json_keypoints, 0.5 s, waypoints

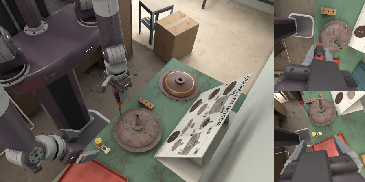R 369 -183 206, 4 58 -82, 100 -7 0, 94. L 322 42 201, 0 0 -100, 100 -8 0, 33. Base. Camera 676 -288 865, -38 47 -80, 78 63 0
{"right": {"points": [364.0, -252.3, 304.0, 311.9, -179.3, 206.0, 425.7, -187.2, 206.0]}, "left": {"points": [321.4, 42.0, 321.5, 348.5, 39.7, 201.6, 295.5, 44.0, 201.3]}, "base": [0.0, 0.0, 0.000]}

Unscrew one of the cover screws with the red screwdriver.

{"right": {"points": [364.2, -252.1, 304.1, 312.1, -179.1, 205.9, 425.8, -187.0, 206.0]}, "left": {"points": [318.4, 41.6, 319.7, 335.4, 54.3, 199.6, 300.7, 28.3, 199.8]}, "base": [-0.1, 0.1, 0.000]}
